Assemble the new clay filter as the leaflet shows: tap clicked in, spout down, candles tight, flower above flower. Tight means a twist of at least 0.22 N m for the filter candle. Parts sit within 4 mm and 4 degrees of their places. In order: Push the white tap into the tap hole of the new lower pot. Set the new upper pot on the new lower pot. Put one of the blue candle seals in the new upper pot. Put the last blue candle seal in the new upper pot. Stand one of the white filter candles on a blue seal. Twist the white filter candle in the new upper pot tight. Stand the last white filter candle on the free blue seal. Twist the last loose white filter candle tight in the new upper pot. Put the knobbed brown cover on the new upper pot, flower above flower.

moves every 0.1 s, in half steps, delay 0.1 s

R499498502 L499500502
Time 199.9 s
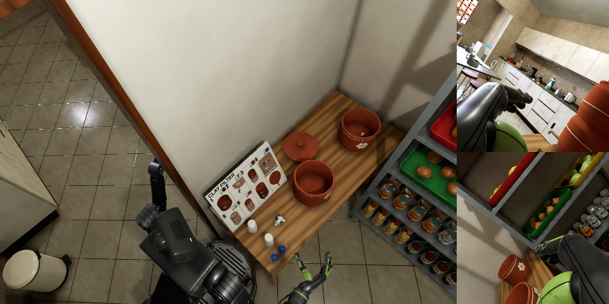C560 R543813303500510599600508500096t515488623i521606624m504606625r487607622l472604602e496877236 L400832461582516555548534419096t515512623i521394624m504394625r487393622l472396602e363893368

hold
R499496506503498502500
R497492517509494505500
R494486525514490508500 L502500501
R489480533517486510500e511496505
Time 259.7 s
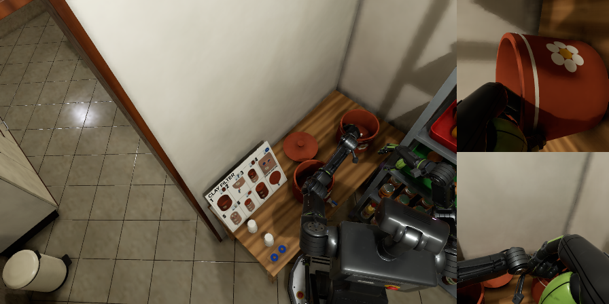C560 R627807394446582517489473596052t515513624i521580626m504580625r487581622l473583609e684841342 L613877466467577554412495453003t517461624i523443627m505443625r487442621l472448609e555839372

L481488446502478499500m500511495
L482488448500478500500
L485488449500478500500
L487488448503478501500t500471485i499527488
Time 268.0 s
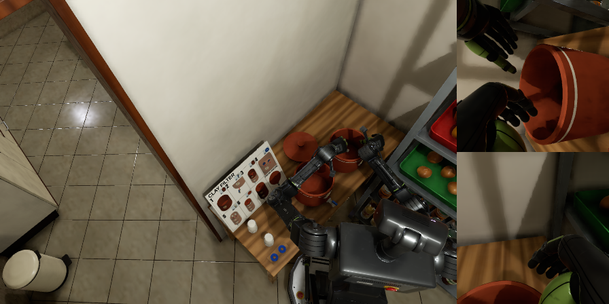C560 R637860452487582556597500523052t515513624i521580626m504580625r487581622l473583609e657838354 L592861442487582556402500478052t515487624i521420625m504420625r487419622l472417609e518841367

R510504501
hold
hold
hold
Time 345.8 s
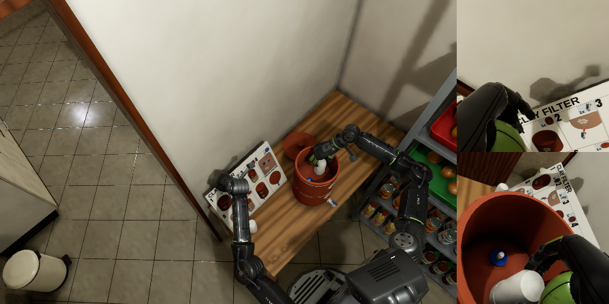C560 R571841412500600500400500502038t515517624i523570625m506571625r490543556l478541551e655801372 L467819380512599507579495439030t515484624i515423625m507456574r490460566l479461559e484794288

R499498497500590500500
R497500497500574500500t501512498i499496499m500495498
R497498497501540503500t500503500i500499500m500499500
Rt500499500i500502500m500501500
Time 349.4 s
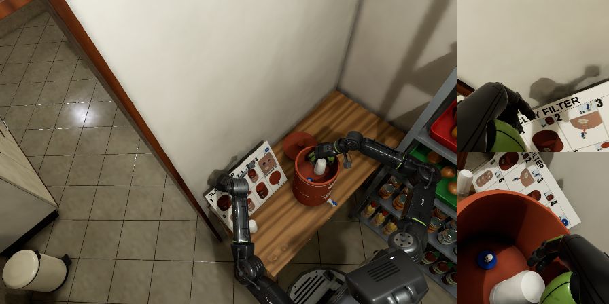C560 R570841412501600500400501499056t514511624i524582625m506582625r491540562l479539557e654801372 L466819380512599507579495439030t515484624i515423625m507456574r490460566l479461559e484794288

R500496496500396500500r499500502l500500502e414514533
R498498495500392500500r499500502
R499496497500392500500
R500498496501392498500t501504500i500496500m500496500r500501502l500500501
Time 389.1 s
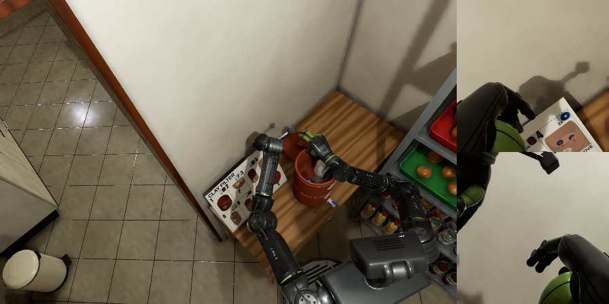C560 R559815432458558570471418550055t515512625i524582626m506582625r490540566l479539560e659834365 L518819430514599502554494416030t515484624i515423625m507456574r490460566l479461559e505794341

B513488446
B511491457
B508494471
B504497485
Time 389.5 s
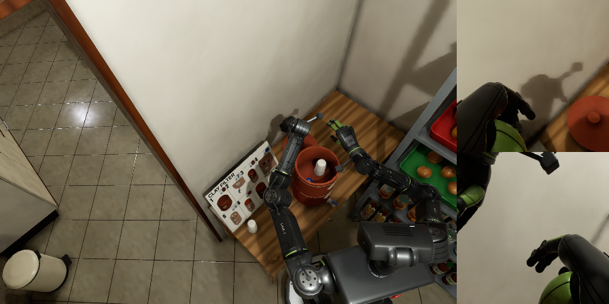C560 R584815440468558575479418553055t515512625i524582626m506582625r490540566l479539560e671834361 L544819445514599500541495409030t515484624i515423625m507456574r490460566l479461559e515794355

hold
hold
hold
hold
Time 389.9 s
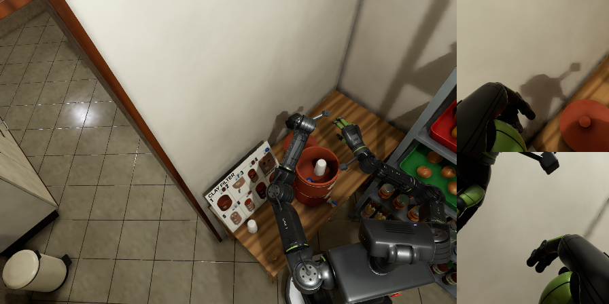C560 R588814441470557576480418554055t515512625i524582626m506582625r490540566l479539560e673834360 L547819446514599500539495408030t515484624i515423625m507456574r490460566l479461559e517794358

hold
hold
hold
hold
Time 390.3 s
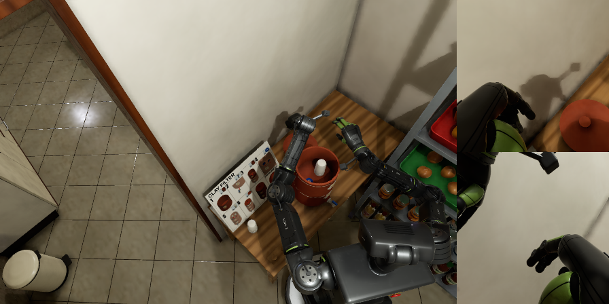C560 R589815441470558576480418554055t515512625i524582626m506582625r490540566l479539560e673834360 L548819447514599500539494408030t515484624i515423625m507456574r490460566l479461559e518794358

hold
R502500498 L495498493
R514516500 L483498474500502500500
R529534505 L466498450500506502500
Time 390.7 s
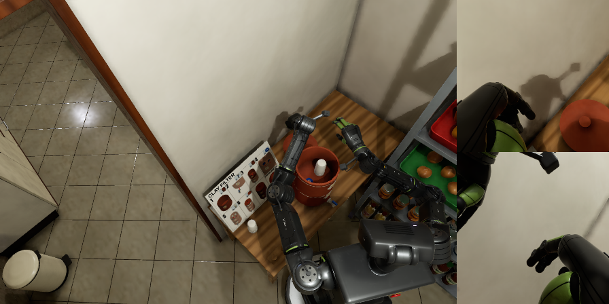C560 R589815441470558576480418554055t515512625i524582626m506582625r490540566l479539560e673834360 L548819446514599500539495408030t515484624i515423625m507456574r490460566l479461559e517794358

R545552507 L451498427500508502500
R555562508 L440498412500510502500
R549558506 L437500407500510502500
R535544504 L439500406498510502500
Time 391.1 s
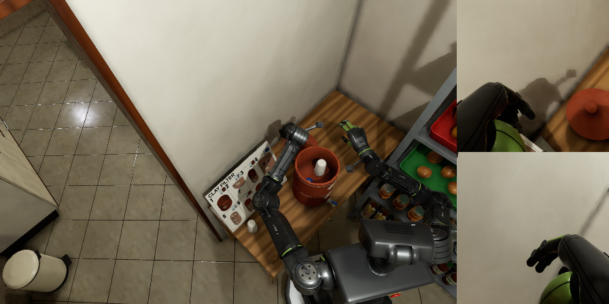C560 R600827443470558576480418554055t515512625i524582626m506582625r490540566l479539560e682839350 L536819430512599501533497406030t515484624i515423625m507456574r490460566l479461559e495804348

R518524502 L439500406498512502500
L439500406498512504500e422514433
L437502407498512504500
R500496498 L437504407498512502500
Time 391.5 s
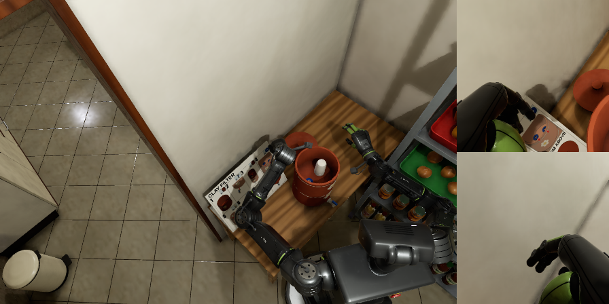C560 R603832444470557576480418554055t515512625i524582626m506582625r490540566l479539560e683840348 L523819410509600500526498403030t515484624i515423625m507456574r490460566l479461559e478808333

L437512409498512502500
L439520410498512504500
L442530412498512504500
L444540416500512502500
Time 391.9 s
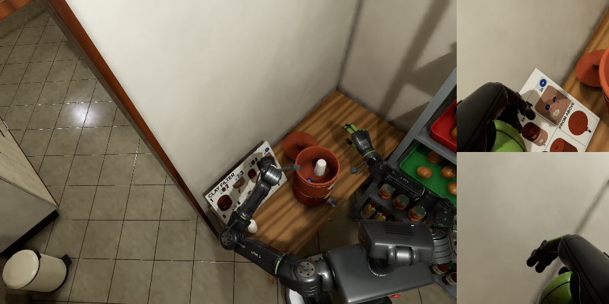C560 R603832444470558576480418554055t515512625i524582626m506582625r490540566l479539560e683840348 L509823391507600500517499401030t515484624i515423625m507456574r490460566l479461559e464811312

L449552421500512502500
L451560425500512504500
L456570431500510504500
L463576438500510502500
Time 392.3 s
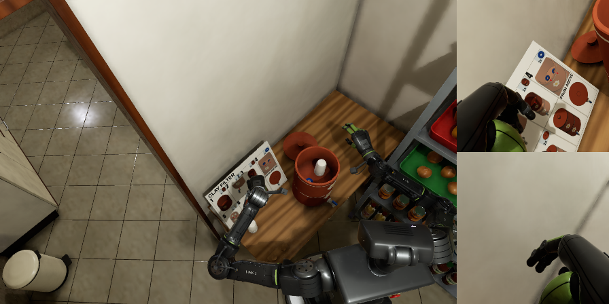C560 R603832444470558576480418554055t515512625i524582626m506582625r490540566l479539560e683840348 L497836374504600500508500400030t515484624i515423625m507456574r490460566l479461559e456806284

L465582444498510502500
L468586447500510504500
L468588449500510504500
L470586451500510502500
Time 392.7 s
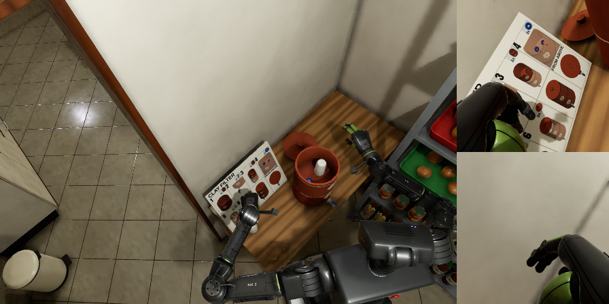C560 R603832444470558576480418554055t515512625i524582626m506582625r490540566l479539560e683840348 L489855362501600500500500400030t515484624i515423625m507456574r490460566l479461559e455793269

L475576461502508502500
L485562474502506502500
L492542487
L499528494
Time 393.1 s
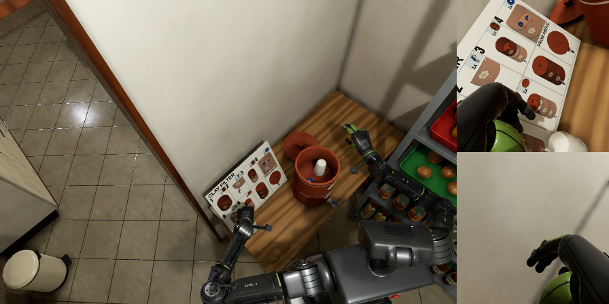C560 R603832444470558576480418554055t515512625i524582626m506582625r490540566l479539560e683840349 L484869355500600500495500400030t515484624i515423625m507456574r490460566l479461559e455789267

L502512498
L502502498
hold
R502498498
hold
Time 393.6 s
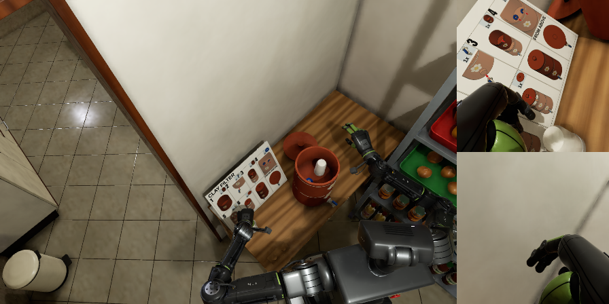C560 R603832444470558576480418554055t515512625i524582626m506582625r490540566l479539560e682840349 L483874355500600500495500400030t515484624i515423625m507456574r490460566l479461559e455791267

hold
R504498500 L504498500
R506498499 L506498501
hold
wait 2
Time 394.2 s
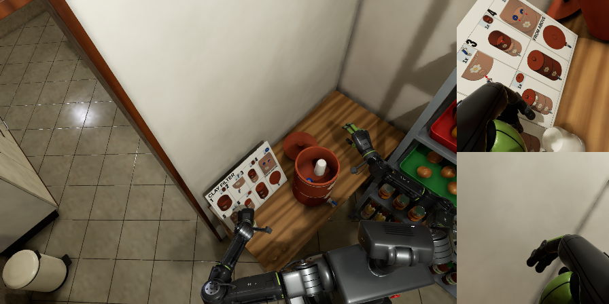C560 R603832444470558576480418554055t515512625i524582626m506582625r490540566l479539560e683840348 L484874355500600500495500400030t515484624i515423625m507456574r490460566l479461559e455792268

hold
Lt500505501i501493501m499500508
Lt500514502i504483502m498494528
Lt500522500i505479500m499467546
Lt500523497i506482498m499443541
Lt500515497i505488497m501446523
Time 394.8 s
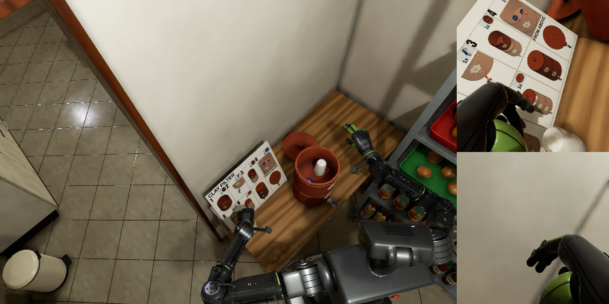C560 R603832444470558576480418554055t515512625i524582626m506582625r490540566l479539560e683840348 L484874355500600500495500400064t515501626i519404627m504440613r490460566l479461559e455792268

Li504493498m502469504
Lm502487499
Lm501495500
hold
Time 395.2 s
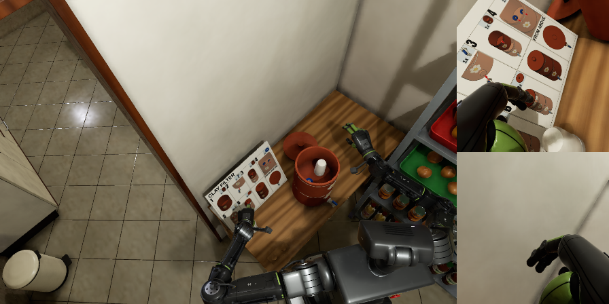C560 R603832444470558576480418554055t515512625i524582626m506582625r490540566l479539560e683840348 L484874355500600500495500400096t515512623i524395624m506396625r490460566l479461559e455792268

hold
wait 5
L502510500t500485502i500515502m500511500
L502524498i500515501m500512499
L504538496t500490501i500509501m500511500
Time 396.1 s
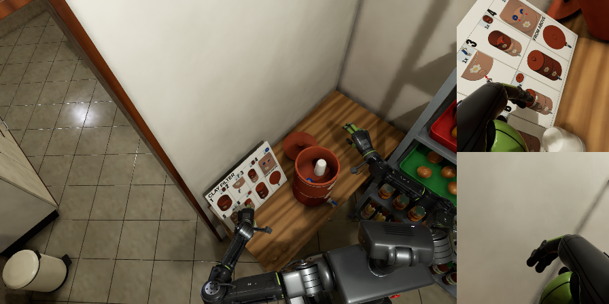C560 R603832444470558576480418554055t515512625i524582626m506582625r490540566l479539560e683840348 L484875355500600500495500400096t515509624i524398625m506396626r490460566l479461559e455793268

L502546496t500497500i500503500
L502544498t500501500m500501500
L502536498t500494500i500506500m500503500r500499499l500499499
L502526498t500498500i499500500m500502500r499500500l500499500
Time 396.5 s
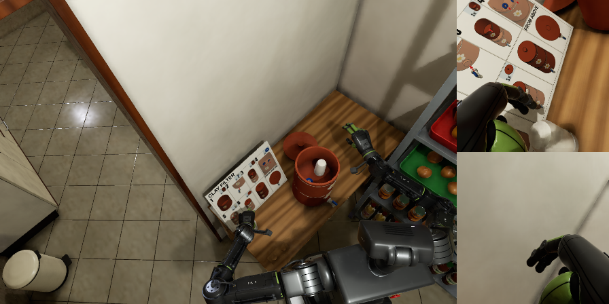C560 R603832444470558576480418554055t515512625i524582626m506582625r490540566l479539560e683840348 L484885355500600500495500400076t515499625i524409626m506407625r490460566l479461559e456800269

L502518498t500490500i499503500m500506500r500500498l500499499
Lt500499500i499500500m500502500r500500501l500500501
L502500498t500502500i501499500m500501500
Li501498500m500498500
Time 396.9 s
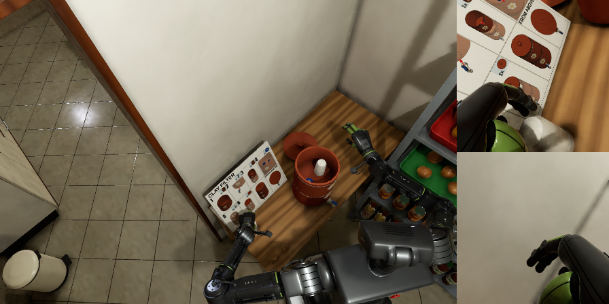C560 R603832444470558576480418554055t515512625i524582626m506582625r490540566l479539560e683840348 L484889355500600500495500400065t515492625i523412626m506411625r490460565l479460559e456802270

Lt500498500i501503500m500505500
Lt500498500m500505500
Lm500505500
Lt500498500i500504500m500505500
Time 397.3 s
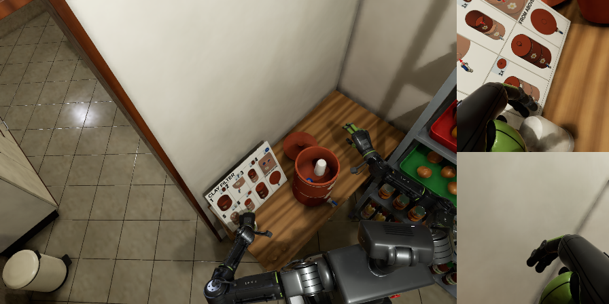C560 R603832444470558576480418554055t515512625i524582626m506582625r490540566l479539560e683840348 L484889355500600500495500400064t515493625i524414626m506415625r490460566l479461560e456802270

Li500504500m500505500
Li500504500m500505500
Lt500498500i500505500m500505500
Lt500498500i500505500m500505500
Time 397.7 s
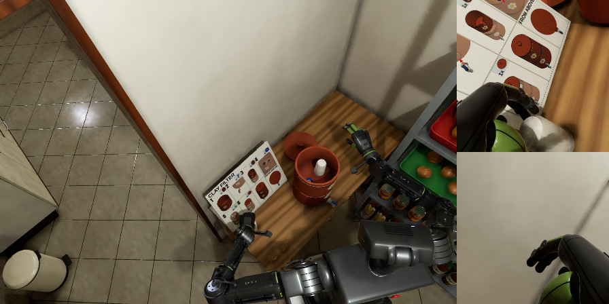C560 R603832444470558576480418554055t515512625i524582626m506582625r490540566l479539560e683840348 L484889355500600500495500400057t515492625i524419626m506421625r490460566l479461560e456802270

Lt500497500i500505500m500505500
Li500505500m500505500
Lt500497500i500506500m500500499
Lt500496500i500506500m500499500
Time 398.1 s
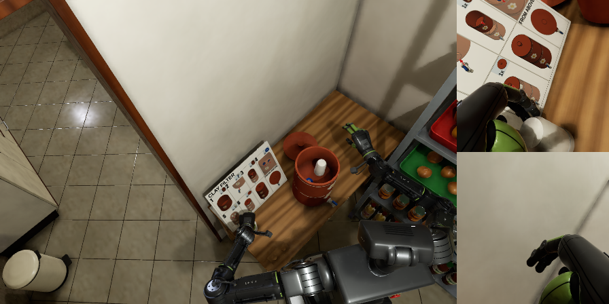C560 R603832444470558576480418554055t515512625i524582626m506582625r490540566l479539560e683840348 L484889355500600500495500400049t515489625i524424626m506425626r490460566l479461560e456802270

Li500506500m500498500
Lt500495499i500500499
Lt500495500
Lt500495499i499505499m500503499
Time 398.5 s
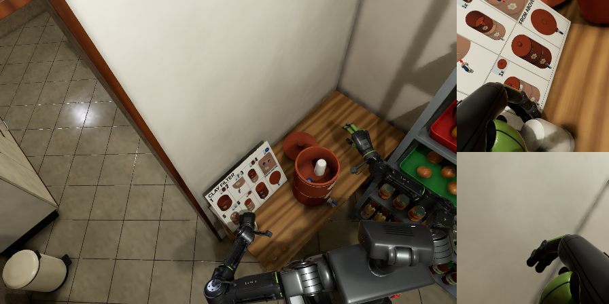C560 R603832444470558576480418554055t515512625i524582626m506582625r490540566l479539560e683840348 L484889355500600500495500400044t515484625i524426625m506424625r490460566l479461560e456802270

Lt501490499i499511499m500506499r500500498l500500498
Lt501483497i498515498m500509498r500500497
L502494500t502481496i498514497m500508498l501500497
L502488500t502479496i498515497m500508498r500500497
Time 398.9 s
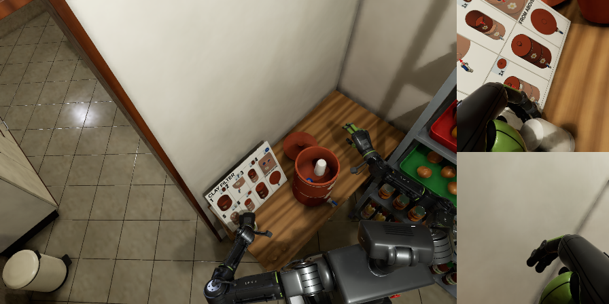C560 R603832444470558576480418554055t515512625i524582626m506582625r490540566l479539560e683840348 L484889355500600500495500400040t514483624i524429626m506428625r490460563l479461558e456802270

L502478498r500500497l501499498
L502464498l501500498
L502456500t502485498i499512498m500505499r500500497l500500498
L502456500t503483497i498512497l500500498
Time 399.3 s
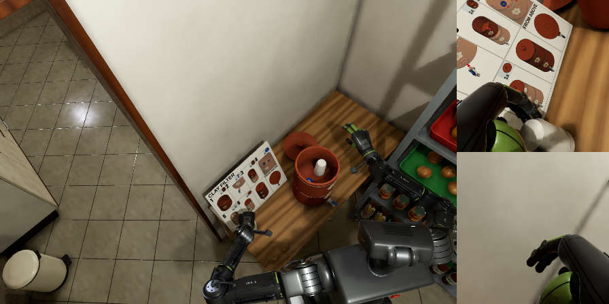C560 R603832444470558576480418554055t515512625i524582626m506582625r490540566l479539560e683840348 L484884355500600500495500400039t514483624i524429626m506429625r490460561l479460555e456799269

L502468498t503480496i498513496m500507498r500499497l500500498
L502484498t503478496i498514496l500499498
Lr500499498l500499498
Lr499499498
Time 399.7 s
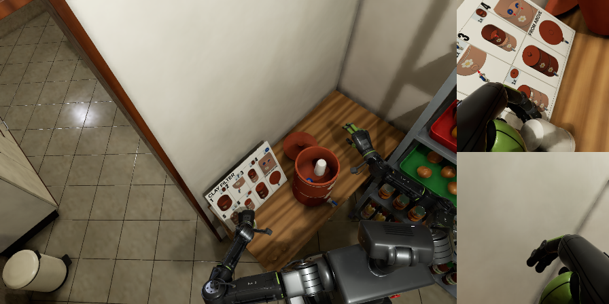C560 R603832444470558576480418554055t515512625i524582626m506582625r490540566l479539560e683840348 L484879355500600500495500400039t515483625i524429626m507429625r491459557l479459552e455795268

Ll500499499
L508484503
L517458508r500498499l500499499
L528432515
L539412522
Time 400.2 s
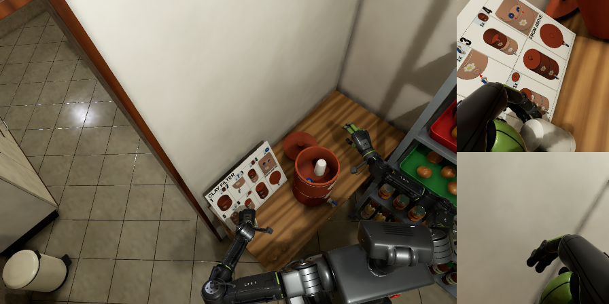C560 R603832444470558576480418554055t515512625i524582626m506582625r490540566l479539560e683840348 L486873356500600500495500400039t515483625i524429626m507429625r490457556l478458551e455793268

L543400525
L543396525
L541398525
L541398523e499538544
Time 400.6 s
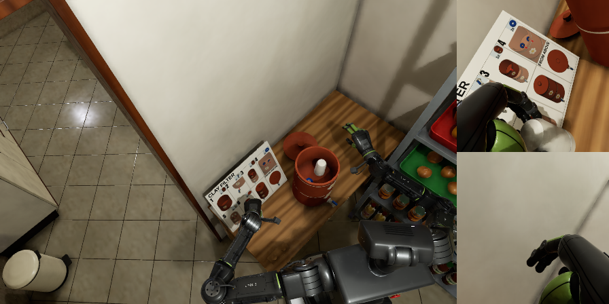C560 R603832444470558576480418554055t515512625i524582626m506582625r490540566l479539560e683840348 L495852362500600500495500400039t515483625i524429626m507429625r490457556l478458551e455797272

L541398523e501540562
L541398523e505538582
L543398523e511530599
L543398523e517516609
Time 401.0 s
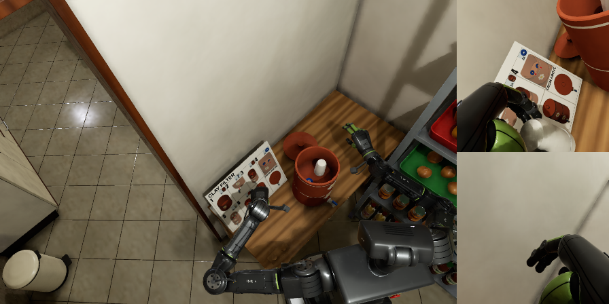C560 R603832444471558576480418554055t515512625i524582626m506582625r490540566l479539560e683840348 L504830367500600500495500400039t515483625i525429626m507429625r490457556l478458551e456805289

L545400525e523500616
L550404528t504478495m499508497e532486621
L556410532e535462613
L566416535e533434595
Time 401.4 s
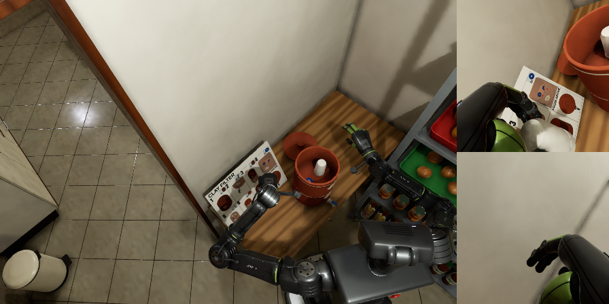C560 R603832444471558576480418554055t515512625i524582626m506582625r490540566l479539560e683840348 L514809374500600500495500400039t515483624i525429626m506429625r490457556l478458551e463801314

L575430540500502500500e535418580
Re504494504 L582450547e545428575
L587474552e557458578
L591498556e565484577
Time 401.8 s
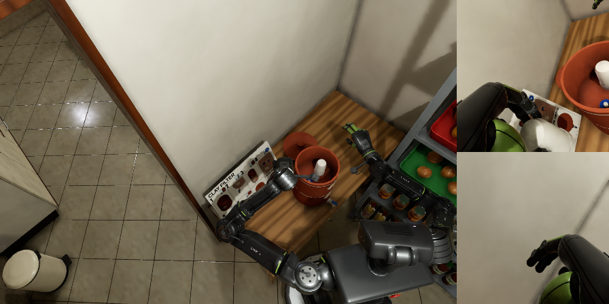C560 R603832444470558576480418554055t515512625i524582626m506582625r490540566l479539560e683839349 L528797382500600499494499400039t516483624i524429626m506429624r490457556l478458551e470789327

L591520554e566500569
L589530554t501479496i498515496m500507498e570506562
L576546546e556514546
L556566532e535532526
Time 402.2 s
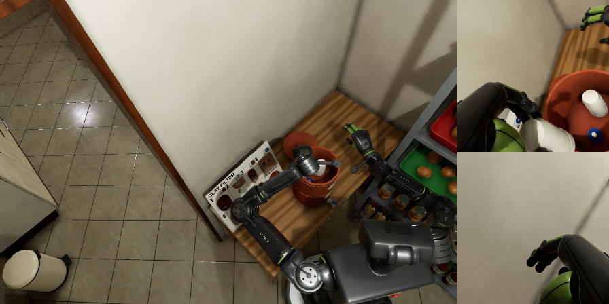C560 R604832444470558576480418554055t515512625i524582626m506582625r490540566l479539560e683839349 L551801396500600499494499400039t516483624i525430626m506429624r490457556l478458551e488788345

R500496496 L532582518
L513594507
L500592498
L496582496
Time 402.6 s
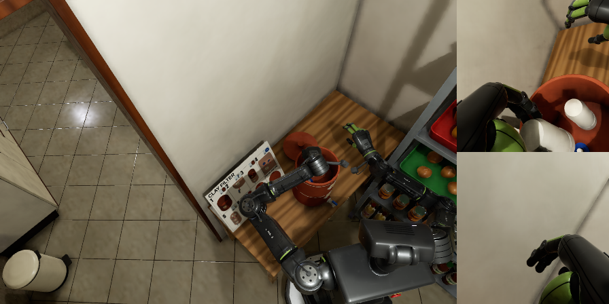C560 R604832444470558576480418554055t515512625i524582626m506582625r490540566l479539560e684839349 L557820400500600499494499400039t515483624i525430626m506429625r490457556l478458551e489799345

L498562496
L500536496
L500516496
hold
